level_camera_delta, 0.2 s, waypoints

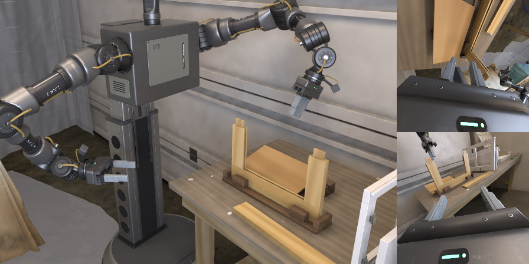R -234 594 1089, 99 0 -11, -11 0 -99, 80. L 331 467 1263, -42 90 -14, -68 -42 -61, 32. Camera 731, -1 39 92, 100 2 0

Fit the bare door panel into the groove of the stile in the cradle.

R500500500 L529562510491505515500
